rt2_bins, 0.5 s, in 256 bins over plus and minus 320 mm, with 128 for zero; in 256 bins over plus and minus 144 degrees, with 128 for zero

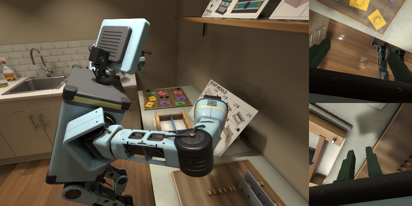R 519 -255 124, 0 1 -100, 48 -88 -1, 22. L 397 447 281, 0 0 -100, 0 -100 0, 110. Base. Camera 117 -729 674, 26 83 -49, 94 -33 -4

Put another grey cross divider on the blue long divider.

0 141 75 124 128 128 159 204 128 128 128 128 128 128 0 128 128 128
